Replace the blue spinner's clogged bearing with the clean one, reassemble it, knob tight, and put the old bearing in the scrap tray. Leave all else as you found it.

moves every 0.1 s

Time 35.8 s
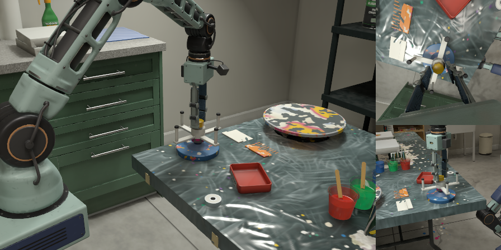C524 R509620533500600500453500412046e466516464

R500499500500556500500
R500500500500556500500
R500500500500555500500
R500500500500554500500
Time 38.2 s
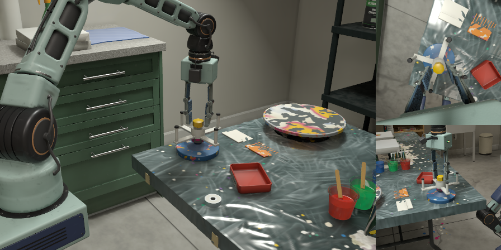C524 R509620534500600501595500467046e442519486

R500500500499500500460
R500500500499500500460
R500500500500500500460
R500500500500500500465
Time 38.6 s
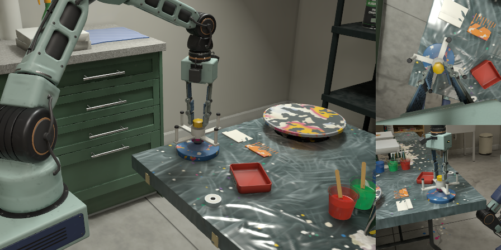C524 R509620533500600500594500467032e442519486

hold
hold
hold
hold
R500500500500477500500
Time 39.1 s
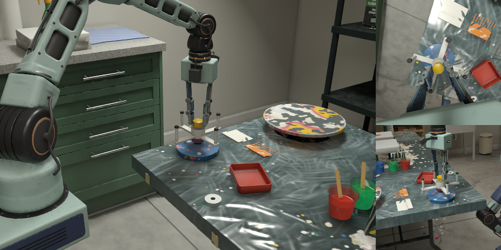C524 R509620534500600500594500467032e442519486

R500500500500454500500
R500500500500446500500
R500500500501446500500
R500500500501445500500
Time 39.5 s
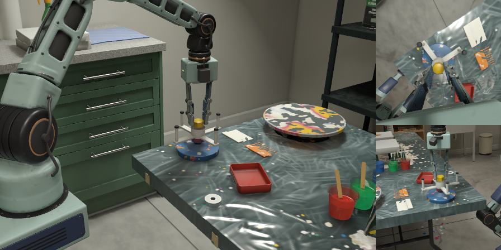C524 R509620534500600500592500540032e446517482

R500500500500444500500
R500500500500445500500
R500500500500446500500
R501500500500446500500
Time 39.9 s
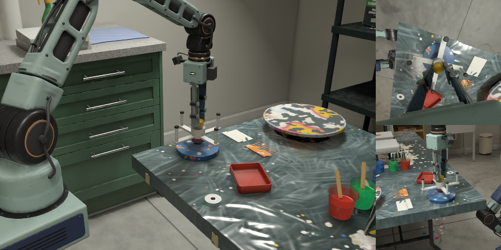C524 R509620533500600500531500595032e450515478

R501500500500444500500
R501500500500444500500
R501500500500446500500
R501500500500445500500
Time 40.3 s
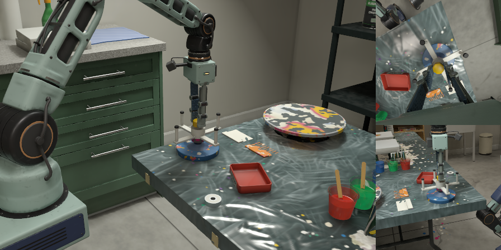C524 R509620533500600500450500587032e455514474

R501500500500445500500
R501500501500445500500e508500494
R500500501500445500500
R500500501500445500500
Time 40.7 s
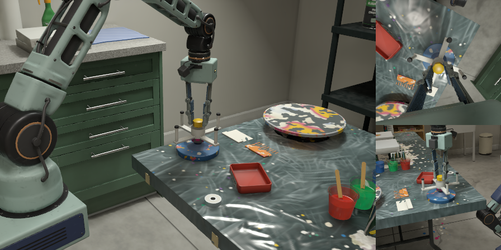C524 R509620533500600500402500521032e458514470

R500500501500445500500
R500500501500444500500
R500500501500446500500
R500500501500445500500
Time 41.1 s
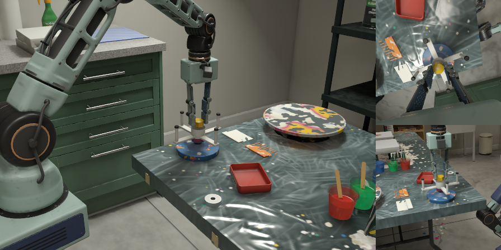C524 R509620533500600499419500441032e463515467

R500500501500445500500
R500500501500446500500
R500499500500451500500
R500498500500469500500
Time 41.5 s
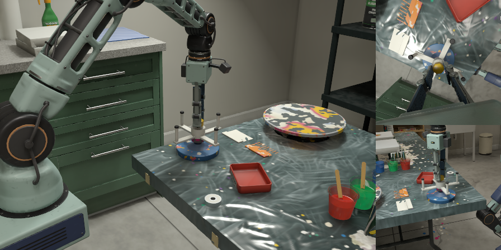C524 R509620533501600500487500401032e468516463

R500497500
R500495500
R500493500500500500500
R500494500
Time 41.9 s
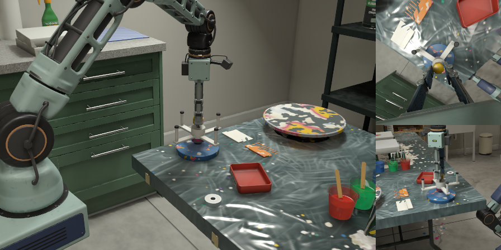C524 R509618533501600500496500400032e468515462

R500496499
R500497500
R500499500
hold
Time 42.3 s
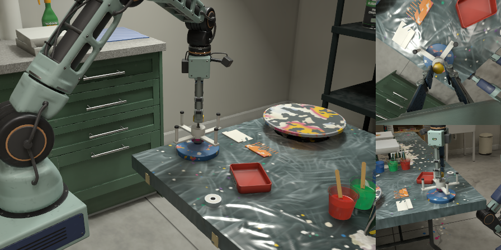C524 R509616533501600500496500400032e468515462

hold
R507498498
R516498496
R529506493
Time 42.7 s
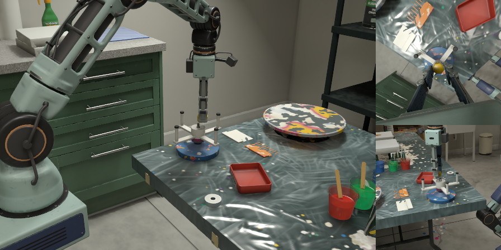C524 R514616532501600500496500400032e469516462

R539516491
R543524491
R541530491
R532535493
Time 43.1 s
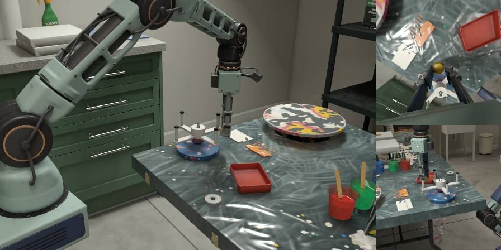C524 R532628528500600499496499400032e479526463

R524537495
R513532498
R505525500
R501517500
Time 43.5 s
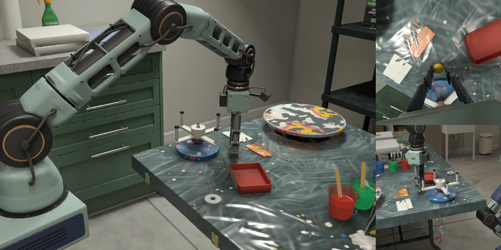C524 R537641528500600500496500400032e485534466

R500511500
R499505500
hold
hold
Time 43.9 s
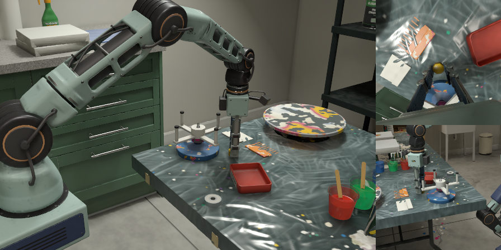C524 R537642528501600500496500400032e486535466

R500501500500500500518
hold
hold
hold
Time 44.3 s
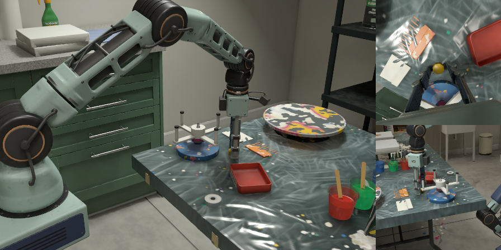C524 R537643528501600500496500400050e486535466

hold
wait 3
R499489500500500500510
R499478500
R498466500
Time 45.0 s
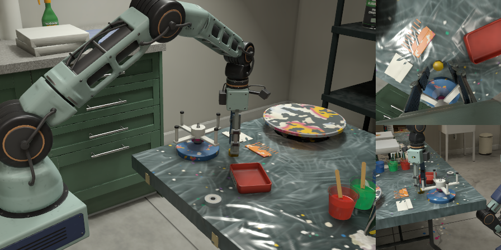C524 R536636527501600500496500400060e484533465

R495458501
R490454502
R485455503
R476459505
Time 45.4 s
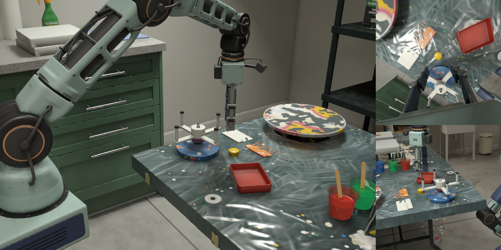C524 R531616528501600500496500400060e478524462

R467467507
R461479509
R459490510
R464502508
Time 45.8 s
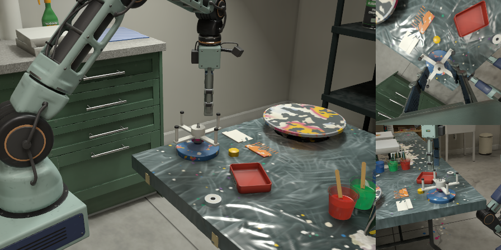C524 R514609532501600500496500400060e469515461

R474509506
R485512504
R495513502
R499509500
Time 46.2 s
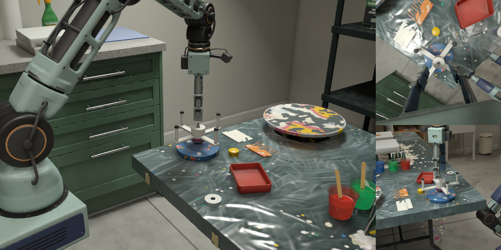C524 R509614533501600500496500400060e467514461

hold
hold
hold
R501510500
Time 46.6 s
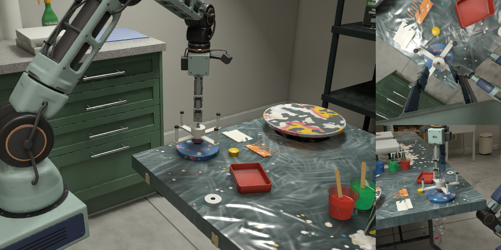C524 R509614534501600500496500400060e467514462

R500520500
R500524500
R500523500
R500518500
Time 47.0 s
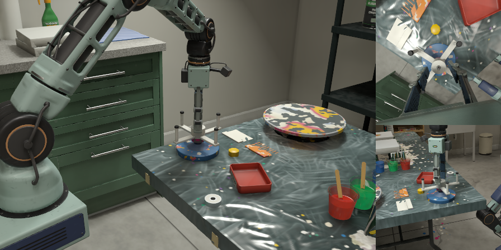C524 R509625533501600500496500400060e469517463

R500511499
R500505499
R500502500
hold
R500500500500500500460
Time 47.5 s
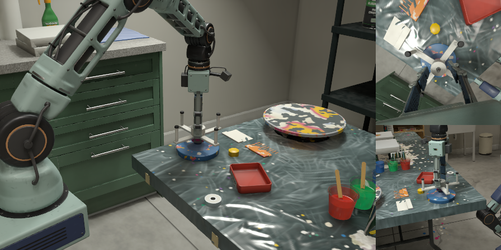C524 R509627533501600500496500400060e470518464

R500500500500501500460
R500500500500500500460
R500499500500500500460
R500500500500500500460
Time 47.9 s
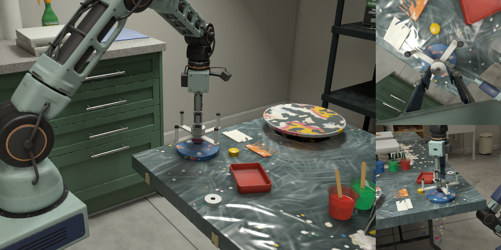C524 R509627533501600500495500400042e470518464

R500500500500500500490
R500500500500500500490
R500500500500500500490
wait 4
R500491500
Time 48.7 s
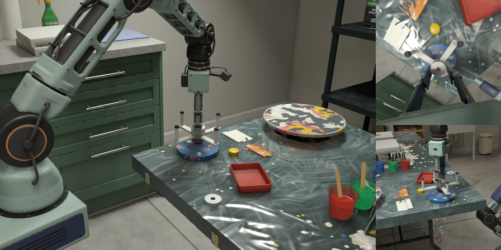C524 R509627533501600500495500400042e470518464

R500482500
R500475500
R500475500
R500479500
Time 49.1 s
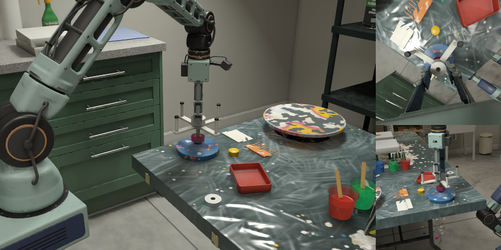C524 R509617533501600500495500400042e468515462

R500486500
R500493500
hold
hold
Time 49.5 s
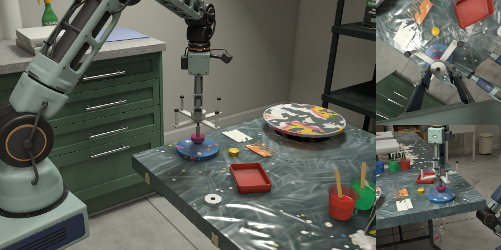C524 R509614533501600500495500400042e467514461

R498497491
R497495480
R495500465
R494510455
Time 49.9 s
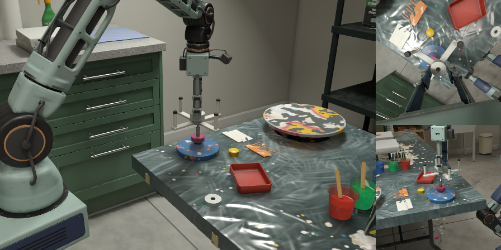C524 R508613525501600500495500400042e464510455

R494520452
R494529454
R495537464
R497541477
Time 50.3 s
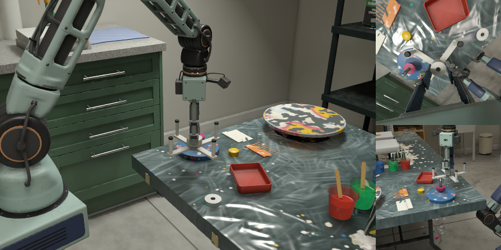C524 R505625506501600500495500400042e461505447

R498537489
R499529495
R500519499500500500500
R500512500
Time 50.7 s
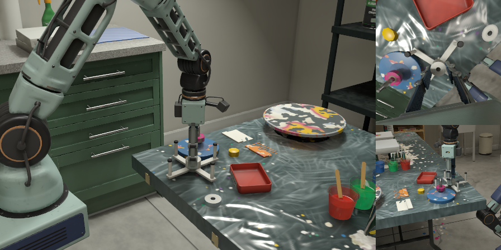C524 R505639503500600500495500400042e467509450

R500505499
hold
R500500500
hold
R500500500500500500518
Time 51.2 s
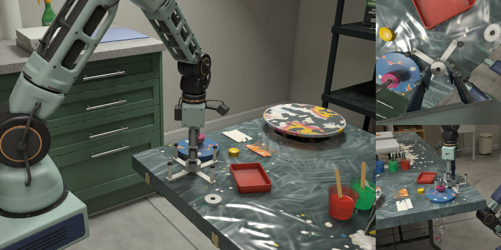C524 R505640503500600500495500400042e467510450

R500500500
hold
hold
hold
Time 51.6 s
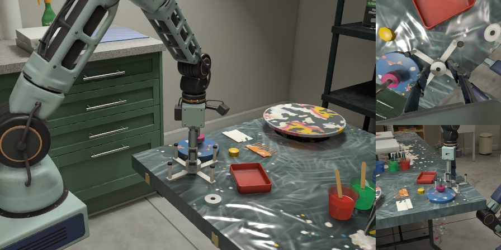C524 R505640503500600500495500400060e467510450

hold
R500489500
R500476502
R501463510
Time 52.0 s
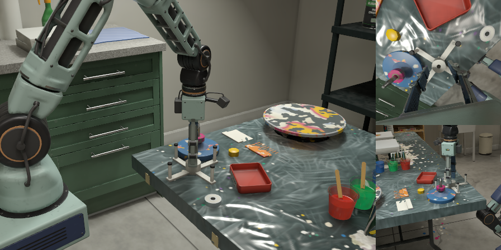C524 R505633503501600500495500400060e465508448

R502458520
R504463530
R505470539
R506477545
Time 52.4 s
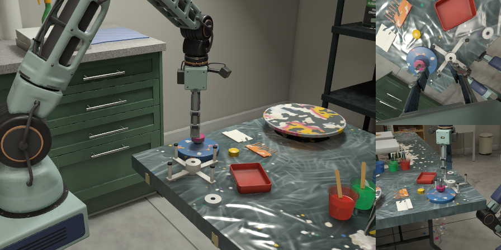C524 R507617518500600500495500400060e463507451

R506483544
R505492537
R504500529
R503508516
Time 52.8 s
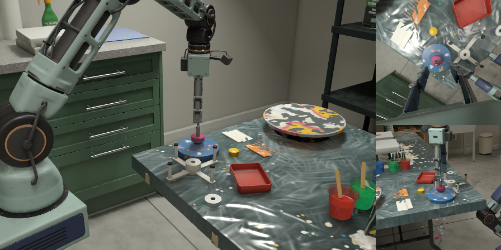C524 R509615532500600499495499400060e467514460

R501511507
R500508501
hold
hold
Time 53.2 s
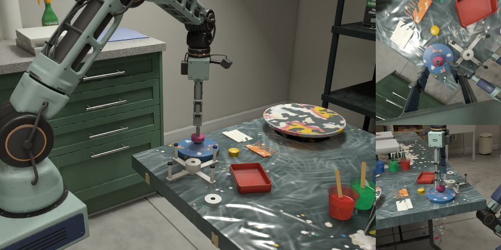C524 R509617533500600500495500400060e468515462

hold
R501512500
R501524500
R500530500
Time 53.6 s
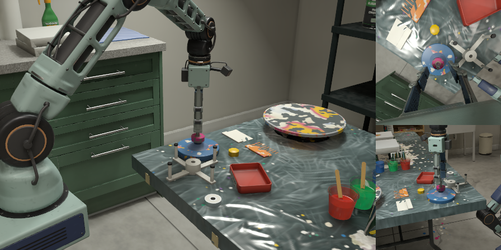C524 R509624533500600500495500400060e469517463

R500527501
R500521500
R500514500
hold
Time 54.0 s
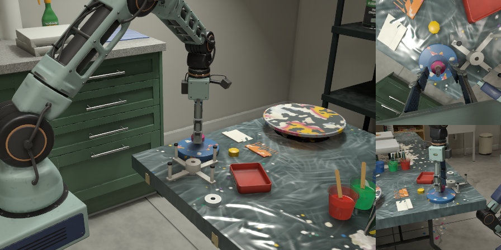C524 R509633533500600500495500400060e472520465

R500502500
hold
R500500500500500500460
R500500500500500500460
R500500500500500500460
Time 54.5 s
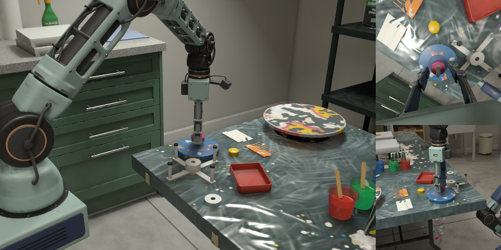C524 R509633533500600500495500400053e472520465

R500500500500500500460
R500500500500500500460
R500500500500500500490
R500500500500500500490
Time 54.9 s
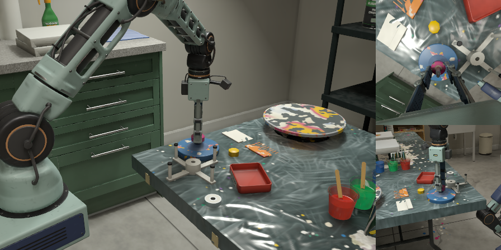C524 R509633533500600500495500400041e472520465

R500500500500500500490
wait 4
R500489500
R500478500
R500470500
